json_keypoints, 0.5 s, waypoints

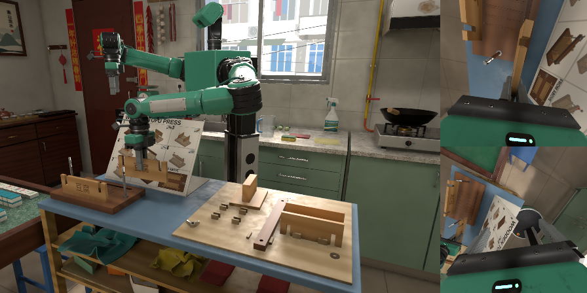R 537 -59 371, 0 -1 -100, -34 -94 1, 110. L 548 314 131, 2 4 -100, -82 -57 -4, 10. Base. Camera 825 1280 476, -51 -82 -27, -85 53 0
{"right": {"points": [536.6, -58.1, 491.2, 559.3, 2.1, 370.8, 514.4, -119.9, 371.6]}, "left": {"points": [545.4, 308.9, 251.4, 535.5, 305.4, 130.9, 560.0, 322.2, 132.1]}, "base": [0.0, 0.0, 0.000]}

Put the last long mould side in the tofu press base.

{"right": {"points": [536.6, -59.0, 491.1, 559.2, 1.3, 370.8, 514.4, -120.7, 371.5]}, "left": {"points": [625.8, 170.6, 238.8, 622.3, 172.3, 118.5, 638.8, 183.5, 119.8]}}
